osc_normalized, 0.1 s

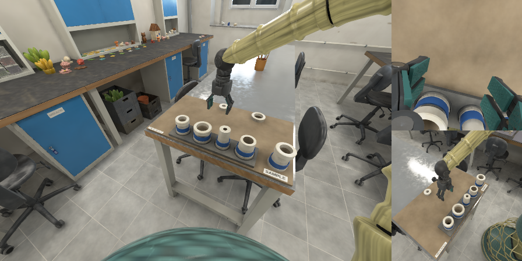R 758 -109 999, 1 0 -100, -46 -89 0, 88. Base. Camera 134 1 1401, 74 1 -67, 2 -100 0

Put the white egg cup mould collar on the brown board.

[-0.040, 0.142, 0.010, 0.000, 0.000, 0.000, -0.57, 0.000, 0.000, 0.000]
